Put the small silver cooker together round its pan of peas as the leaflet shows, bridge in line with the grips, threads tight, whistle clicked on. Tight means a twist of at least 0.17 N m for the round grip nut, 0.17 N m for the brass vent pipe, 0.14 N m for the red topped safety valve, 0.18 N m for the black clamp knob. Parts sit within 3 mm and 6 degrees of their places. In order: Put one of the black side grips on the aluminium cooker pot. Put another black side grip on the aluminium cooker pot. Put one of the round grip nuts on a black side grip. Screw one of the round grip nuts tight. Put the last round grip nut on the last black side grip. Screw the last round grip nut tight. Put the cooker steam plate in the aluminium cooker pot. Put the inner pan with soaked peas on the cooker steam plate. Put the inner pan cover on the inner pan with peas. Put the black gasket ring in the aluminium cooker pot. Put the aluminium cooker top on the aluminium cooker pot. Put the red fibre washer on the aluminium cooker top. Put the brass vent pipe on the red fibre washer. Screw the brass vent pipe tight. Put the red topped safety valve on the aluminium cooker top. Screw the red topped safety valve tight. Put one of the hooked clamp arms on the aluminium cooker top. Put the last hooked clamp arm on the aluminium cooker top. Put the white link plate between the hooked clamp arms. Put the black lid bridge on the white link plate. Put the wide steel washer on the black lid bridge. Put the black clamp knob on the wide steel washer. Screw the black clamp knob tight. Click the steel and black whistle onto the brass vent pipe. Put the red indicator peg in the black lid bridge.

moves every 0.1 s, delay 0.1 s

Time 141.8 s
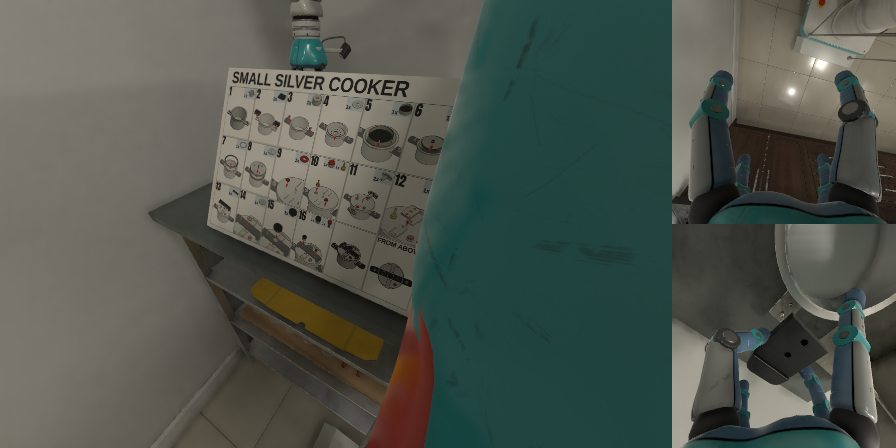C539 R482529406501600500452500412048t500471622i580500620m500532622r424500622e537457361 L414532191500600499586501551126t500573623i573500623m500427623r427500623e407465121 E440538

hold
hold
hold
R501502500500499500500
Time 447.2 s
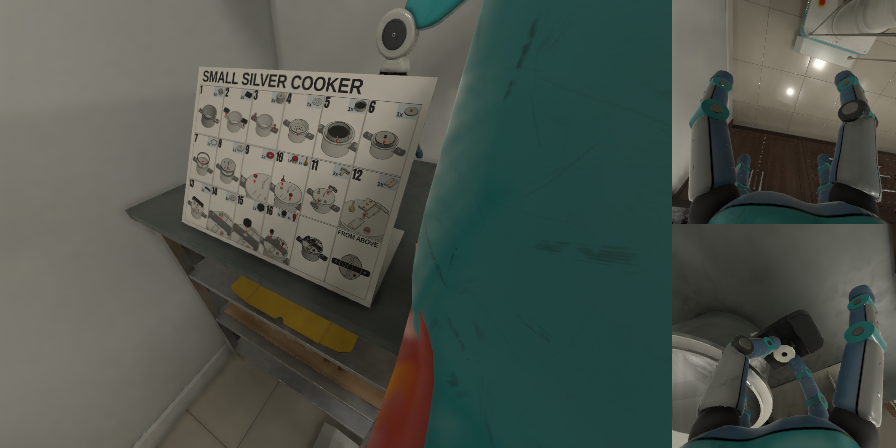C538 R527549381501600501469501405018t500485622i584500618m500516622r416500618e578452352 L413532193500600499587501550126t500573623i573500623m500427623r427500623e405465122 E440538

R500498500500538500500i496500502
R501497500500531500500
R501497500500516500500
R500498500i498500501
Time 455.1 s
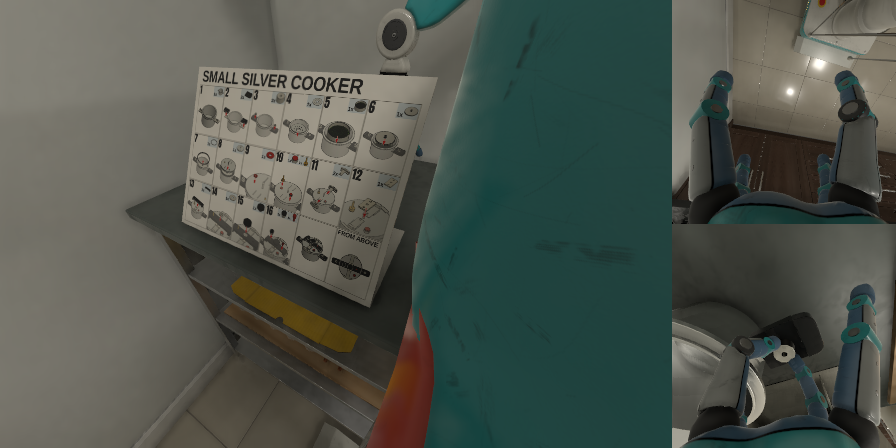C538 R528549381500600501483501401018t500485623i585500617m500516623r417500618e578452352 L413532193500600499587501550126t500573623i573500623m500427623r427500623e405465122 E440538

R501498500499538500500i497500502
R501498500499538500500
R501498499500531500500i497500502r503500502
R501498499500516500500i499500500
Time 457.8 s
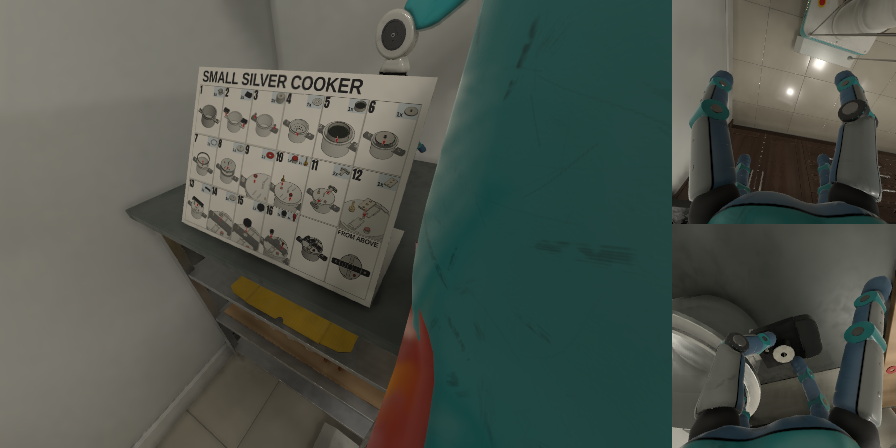C538 R528550381501600501498501400029t500479623i593500611m500521623r411500615e578453352 L413532193500600499587501550126t500573623i573500623m500427623r427500623e405465122 E440538

hold
R500498499t500506500m500495500
Rt500506500
Rt500504498m500495498
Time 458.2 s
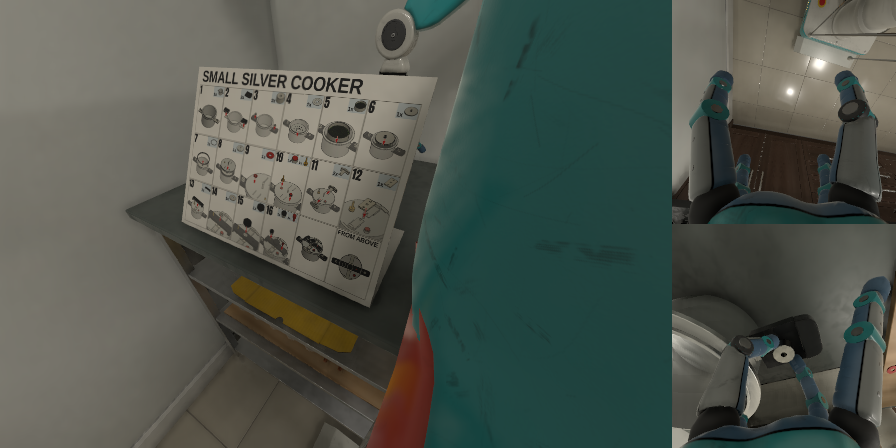C538 R528550381501600501498501400021t500483624i592500612m500518624r407500611e578453352 L413532193500600499587501550126t500573623i573500623m500427623r427500623e405465122 E440538

Rt500508496i502500498m500489495r499500499
Rt500511493i499500501m500483491r502500502
Rt500512493i496500503m500483491r505500504
Rt500513493i496500503m500483491r506500504
R500498499i495500503r506500504
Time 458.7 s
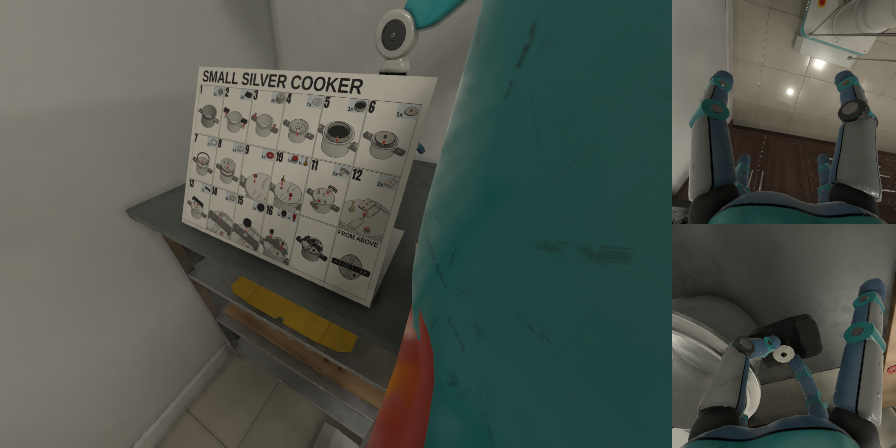C538 R528550381501600501498501400018t500485623i590500614m500516623r409500613e578453352 L413532193500600499587501550126t500573623i573500623m500427623r427500623e405465122 E440538

Ri495500503r505500503
Ri495500503r506500504
R500498499500507501500i494500503r506500503
R500498499500522501500i494500503r506500503
R500498499500534500500
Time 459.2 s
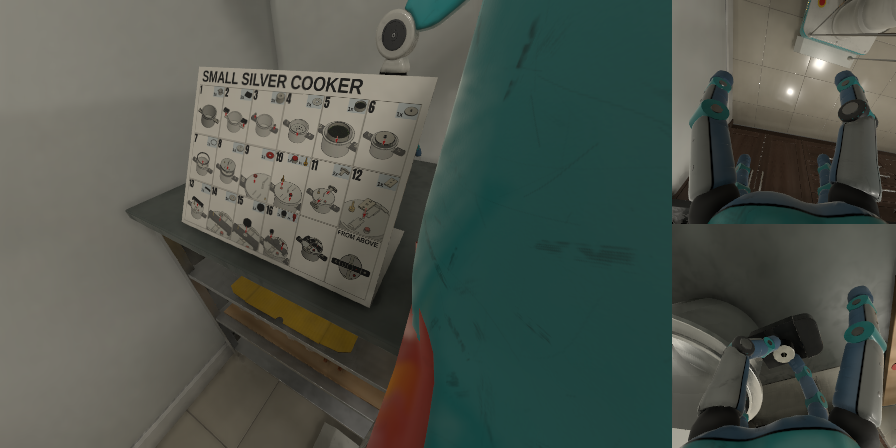C538 R528550381500600501489501401018t500485623i582500619m500516623r419500619e578453352 L413532192500600499587501550126t500573623i573500623m500427623r427500623e405465122 E440538

R500498500500538500500i494500503r505500502
R500498500500538500500
R500498500500538500500
R500498500500531500500
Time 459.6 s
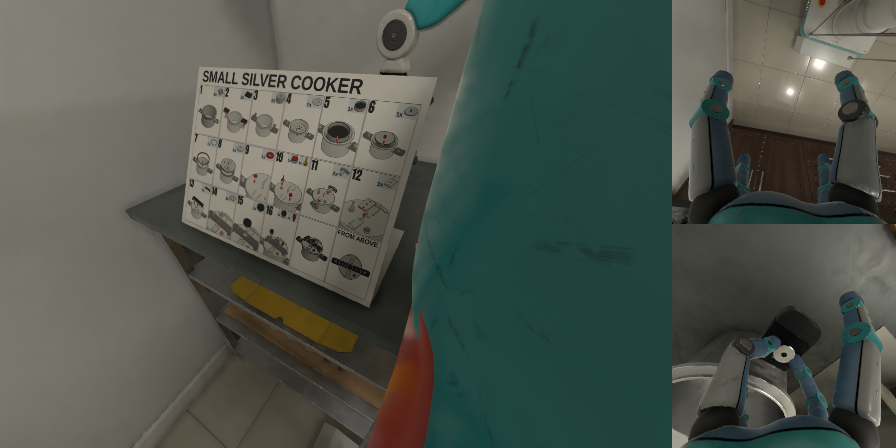C538 R526548381501600500438501421018t500485623i576500622m500516623r424500621e577451352 L414531192500600499586501550126t500573623i573500623m500427623r427500623e406464122 E440538

R500498500500516500500
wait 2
Rt500510495m500487493
Rt500504498m500495498
Rt500499500m500501500
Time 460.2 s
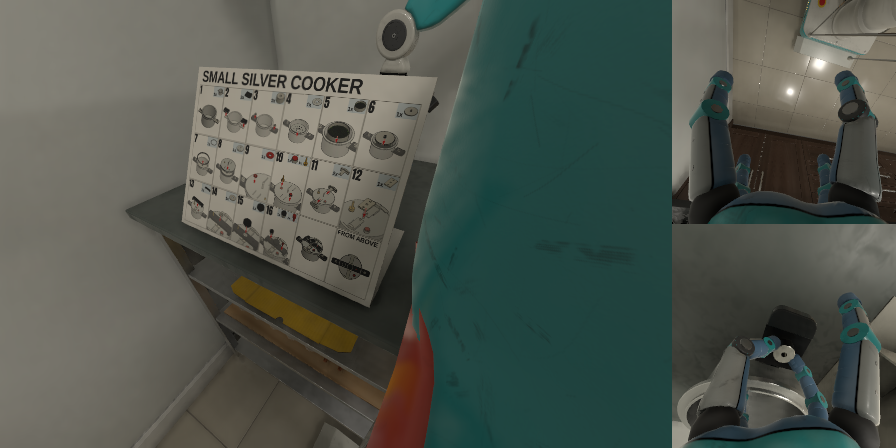C538 R526548381501600500423501436019t500485623i575500622m500517623r424500621e577451352 L414531192500600499586501550126t500573623i573500623m500427623r427500623e406464122 E440538

Rt500498500m500502500
R500498500t500497500m500503500
Rt500496500m500504500
Ri501500499m500503500r499500499
Ri509500496r492500496
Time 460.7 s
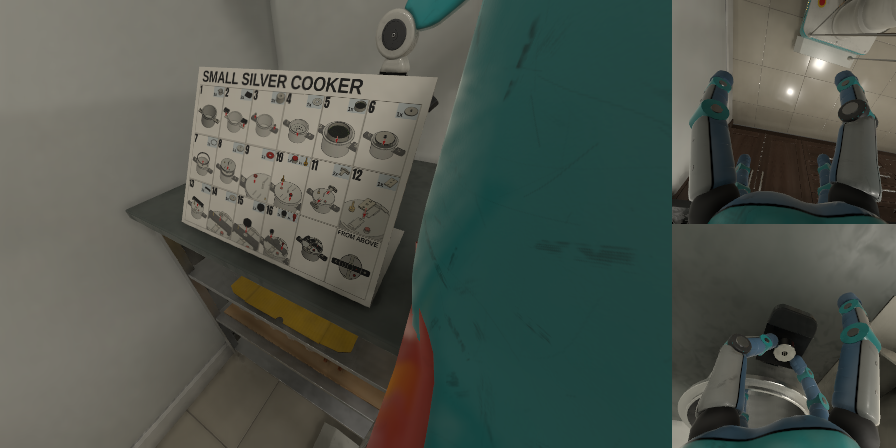C538 R527549381501600500423501436026t500481623i575500622m500520623r424500621e578453352 L413532193500600499587501550126t500573623i573500623m500427623r427500623e405465122 E440538

R501499499500499500500i512500494r486500493
R501499499500493500500i512500493r487500493
R501498500500484500500i509500494r488500492
R500498500500471500500i507500494r495500496
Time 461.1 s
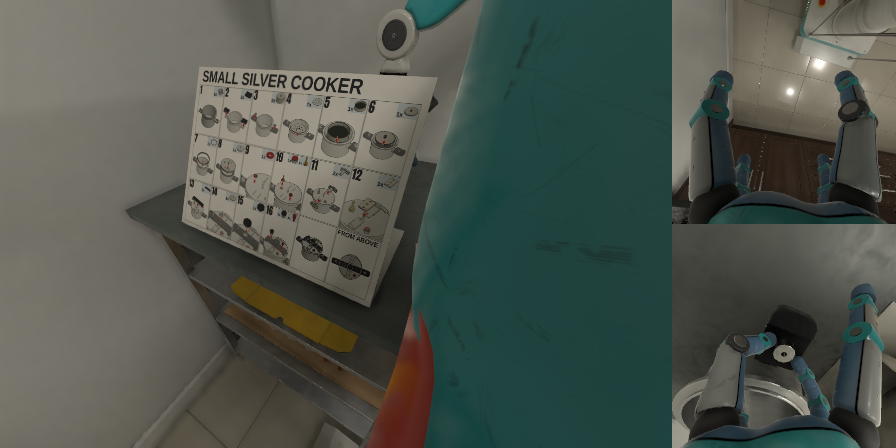C538 R527550381501600500431500428029t500479623i588500615m500521623r410500614e578453352 L413532193500600499587501550126t500573623i573500623m500427623r427500623e405465122 E440538

R500498500500459500500i508500494r493500494
R500498500500454500500i504500497r497500497
R501498500501454500500r497500497
R501499500501470500500i503500497
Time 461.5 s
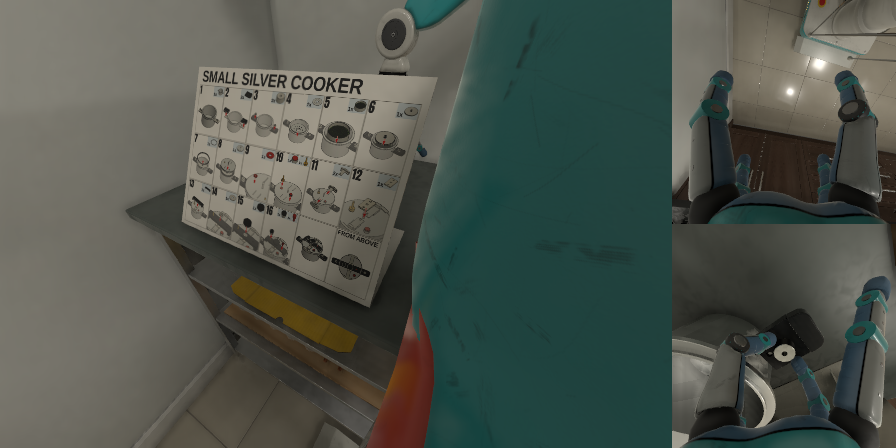C538 R527549381501600500480501402029t500479623i593500611m500521623r405500610e578453352 L413532193500600499587501550126t500573623i573500623m500427623r427500623e405465122 E440538

R501499500500489500500
R500498500500498500500i502500498
R500498500
Rt500504500m500497500
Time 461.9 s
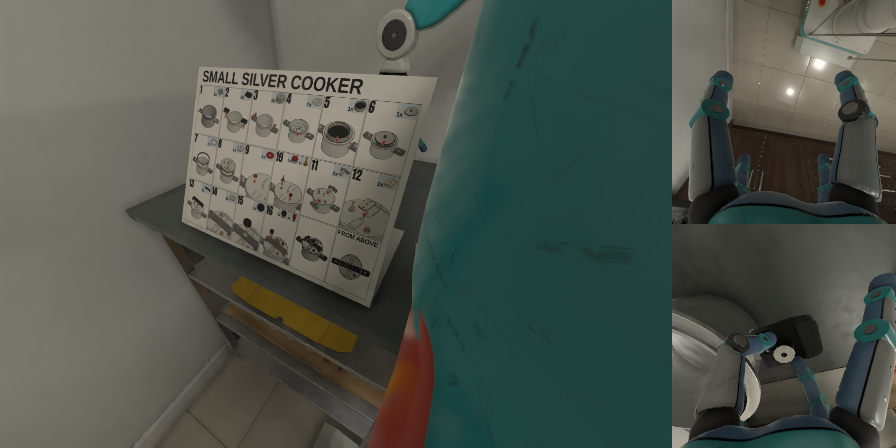C538 R528550381500600501499501400029t500479623i595500609m500521623r404500609e578453352 L413532193500600499587501550126t500573623i573500623m500427623r427500623e405465122 E440538

Rt500506500m500495500
Rm500495500
Rt500506500m500495500
Rt500502499m500497499
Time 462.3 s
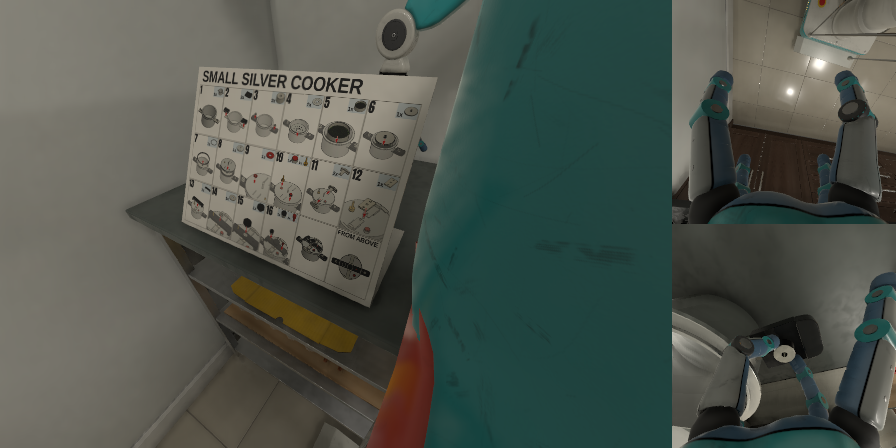C538 R527549381500600501498501400021t500484624i596500609m500518624r404500608e578453352 L413532193500600499587501550126t500573623i573500623m500427623r427500623e405465122 E440538

Rt500506496i498500502m500491495r502500502
R501499499t500510494i495500504m500484492r505500504
Rt500512494m500483491
R501498500500502500500i495500504r505500504
R501498500500514500500i495500504r505500504
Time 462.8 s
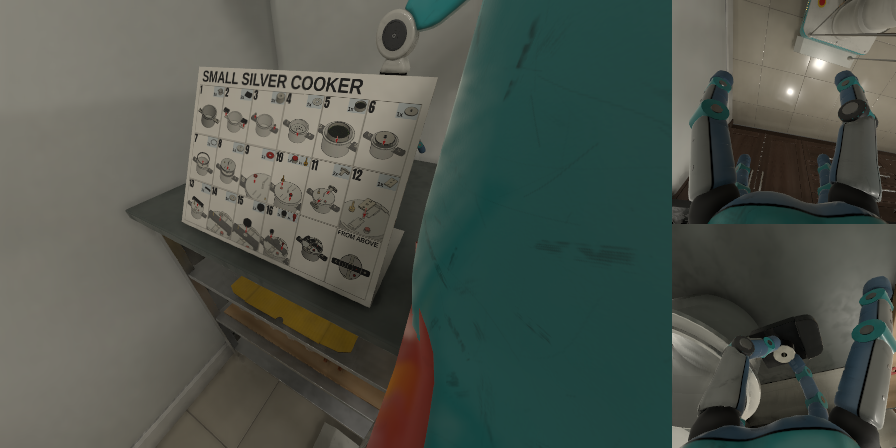C538 R528550381500600501498501400018t500485623i592500612m500516623r408500612e578453351 L413532192500600499587501550126t500573623i573500623m500427623r427500623e405465122 E440538

R501497500500529500500t500511494i495500504r505500504
R501497499500536500500i494500504r506500504
R500498499500537500500i494500504r506500504
R500498500500537500500i494500504r506500504
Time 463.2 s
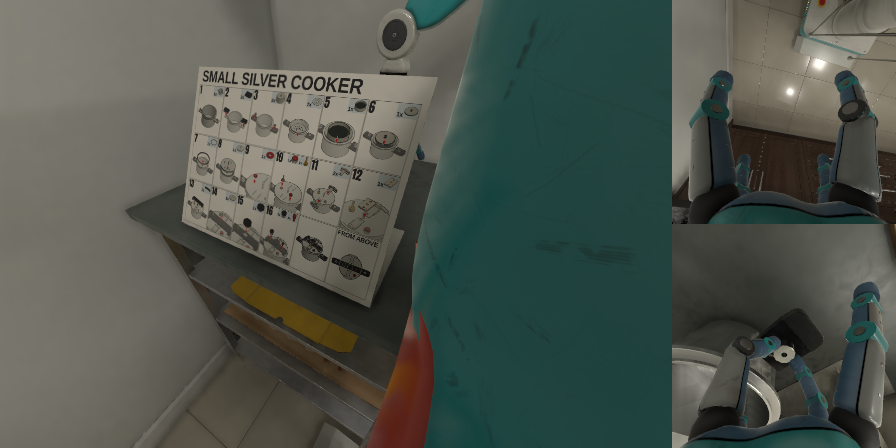C538 R528550381501600501457501410018t500486623i586500616m500517623r414500616e578453351 L413532193500600499587501550126t500573623i573500623m500427623r427500623e405465122 E440538

R500497500500535500500i494500503r506500503
R500497500500523500500
R500497500500509500500r504500502
Ri496500502r505500502
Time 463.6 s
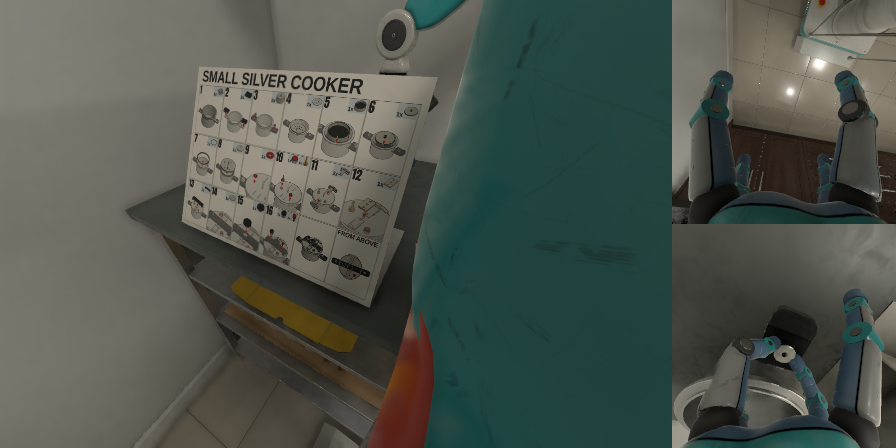C538 R527550381501600500424501435018t500486623i579500620m500517623r421500620e578453352 L413532193500600499587501550126t500573623i573500623m500427623r427500623e405465122 E440538

hold
R500497500500500501500
hold
Rt500506497m500491496
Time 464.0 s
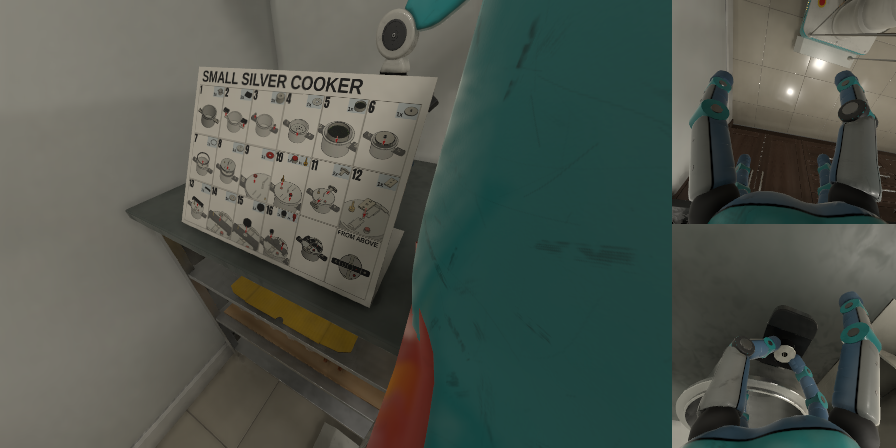C538 R527550381501600500424501435018t500486623i576500622m500517623r425500622e578453351 L413532193500600499587501550126t500573623i573500623m500427623r427500623e405465122 E440538

Rt500501500i501500500m500499500r499500500
Rt500499500m500501500
Rt500498500m500503500
Rt500497499m500504499
Rt500497499
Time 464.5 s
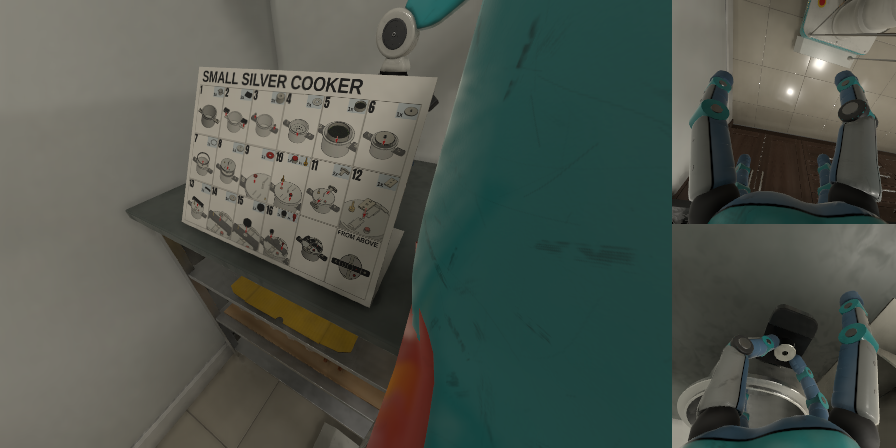C538 R527549381500600500424501435023t500483623i577500622m500519623r424500621e578453351 L413532193500600499587501550126t500573623i573500623m500427623r427500623e405465122 E440538

Rt500497500i501500499m500501500r499500499
Ri508500495m500501500r490500494
R501499499500496500500t500498500i513500492r488500493
R501499499500489500500i514500491r488500493
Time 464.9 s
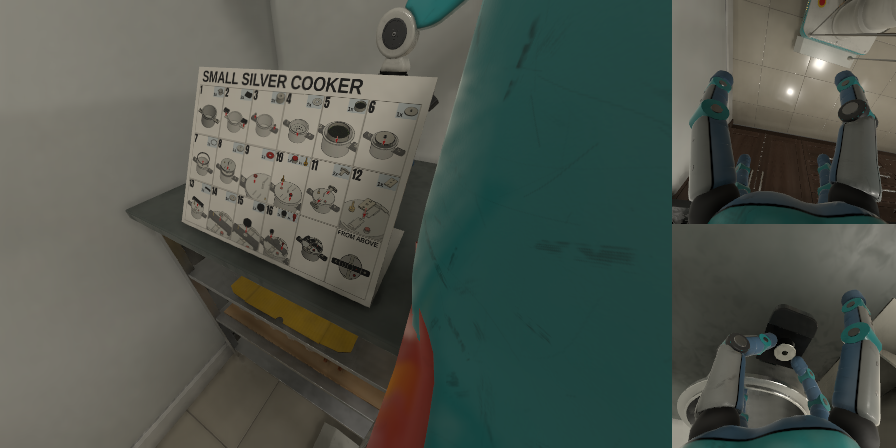C538 R527549381501600500424501434028t500480623i581500620m500521623r419500619e578453351 L413532193500600499587501550126t500573623i573500623m500427623r427500623e405465122 E440538

R501499500500478500500t500499500i511500492r491500494
R500499500500465500500i508500494r492500494
R500499500500456500500r493500495
R501499500500453500500i503500497
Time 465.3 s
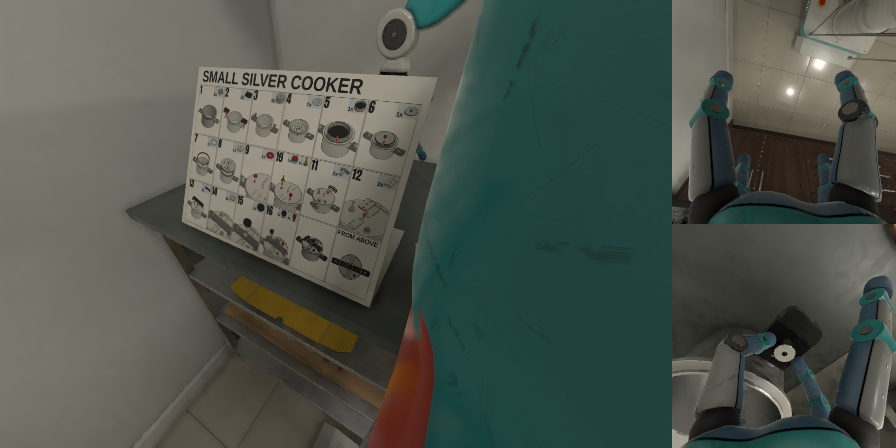C538 R527549381500600500457501410029t500479623i594500610m500521623r408500612e578453351 L413532193500600499587501550126t500573623i573500623m500427623r427500623e405465122 E440538

R501498500500462500500
R500498500500480500500r499500499
hold
hold
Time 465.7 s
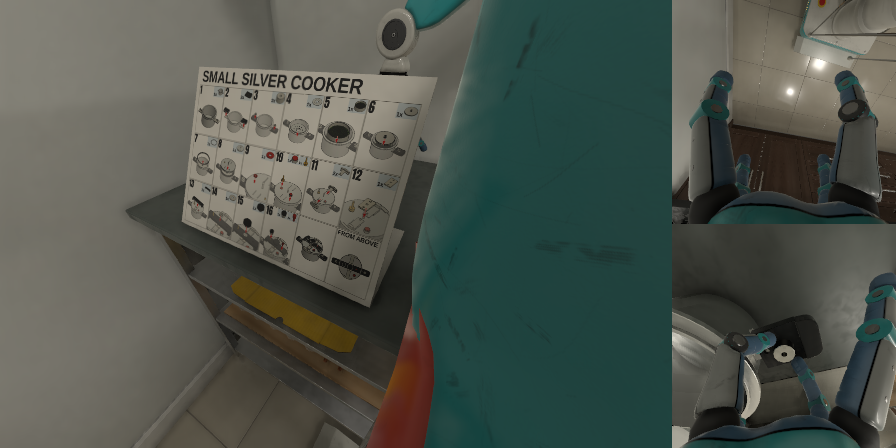C538 R528549381500600500500500400029t500479623i596500609m500521623r404500609e578453352 L413532193500600499587501550126t500573623i573500623m500427623r427500623e405465122 E440538

hold
Rt500505500m500496500
hold
Rt500505500
Rt500505500m500496500
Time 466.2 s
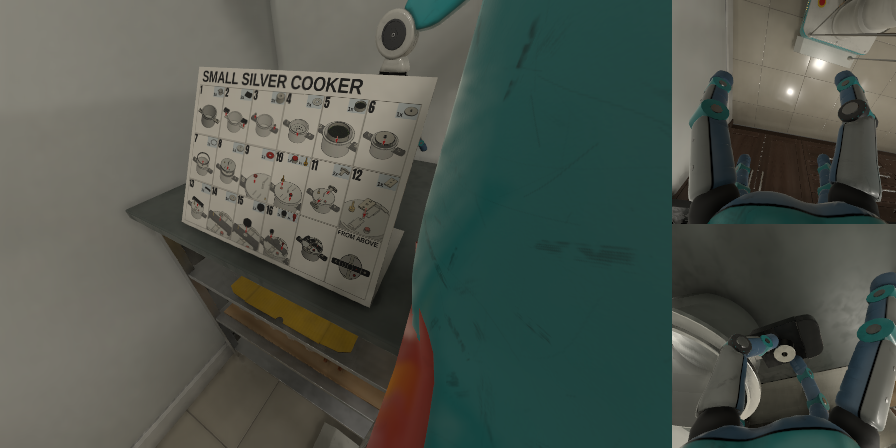C538 R527549381500600500499500400023t500483623i596500608m500519623r404500608e578453352 L413532193500600499587501550126t500573623i573500623m500427623r427500623e405465122 E440538

Rt500505500m500501500
Rt500503498i500500501m500495498r501500501
Rt500506496i498500502m500489495r504500504
R501499499t500510493i495500504m500482491r505500504
Ri495500504m500484492r505500504
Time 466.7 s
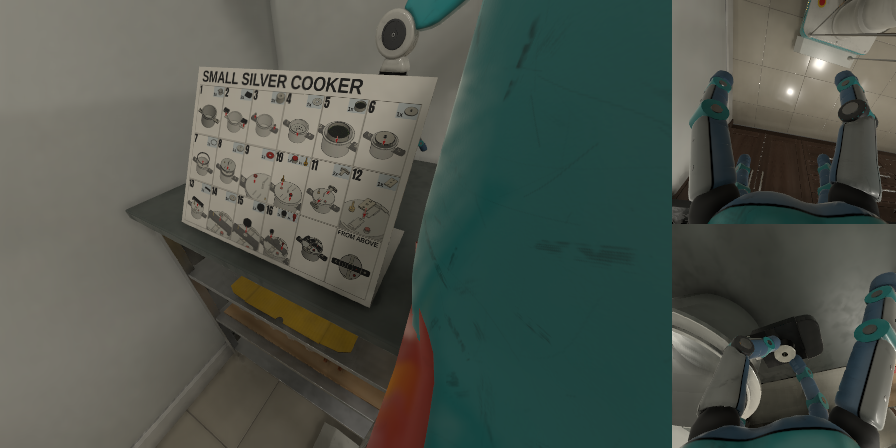C538 R527550381500600500499500400019t500485623i595500609m500517623r405500610e578453352 L413532193500600499587501550126t500573623i573500623m500427623r427500623e405465122 E440538

Ri495500504r505500504
Rt500510495i495500504r505500504
Ri495500504r505500504
R501498500501507500500i494500504r506500504
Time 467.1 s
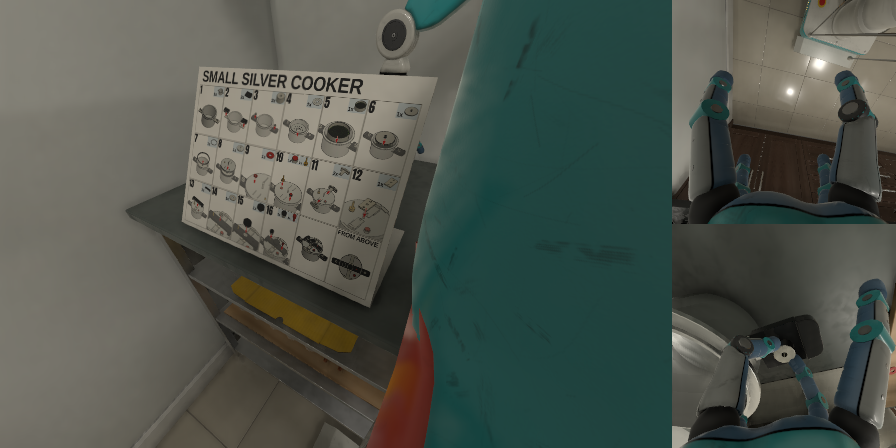C538 R528550381500600500499500400018t500485622i589500614m500517622r411500615e578453352 L413532193500600499587501550126t500573623i573500623m500427623r427500623e405465122 E440538

R501498499500522500500i494500504
R500498499500533500500i494500504
R500498500500536500500i494500503r503500502
R500497500500537500500i495500503r504500502
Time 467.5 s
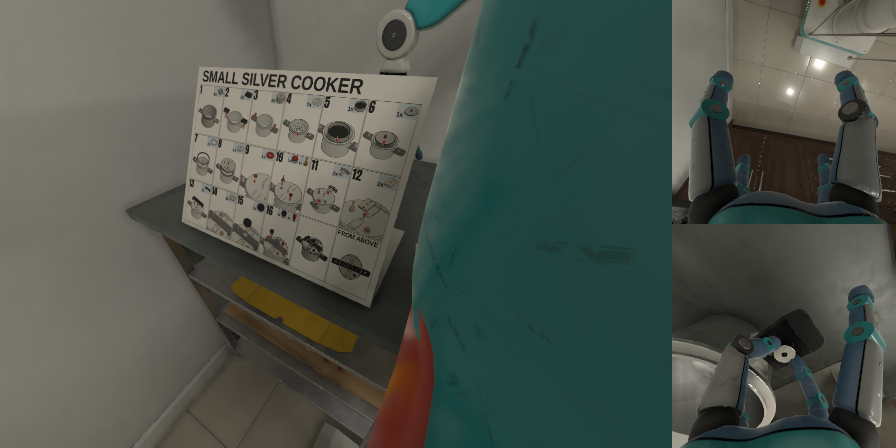C538 R527550381501600501458501409018t500485622i582500619m500516622r417500618e578453351 L414532193500600499587501550126t500573623i573500623m500427623r427500623e405465122 E440538

R499497500500537500500
R499498500500530500500i496500502r502500501
R499498500500516500500i498500501r503500501
hold
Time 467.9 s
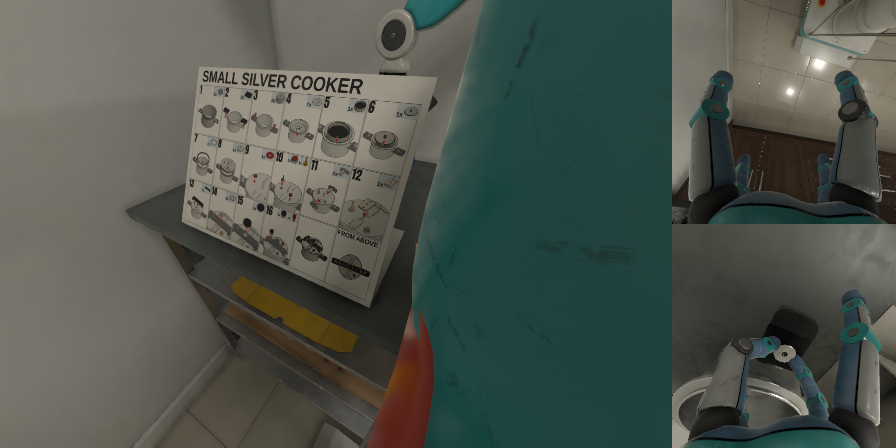C538 R527550381501600500426501433018t500485622i578500621m500516622r420500620e578453352 L413532192499600499587501550126t500573623i573500623m500427623r427500623e405465122 E440538

Ri499500500
Rr503500501
Rt500506497m500492496r501500501
Rt500501500i501500500m500499500r499500500
Rt500499500m500501500
Rt500498500m500503500
R500498499t500498500
hold
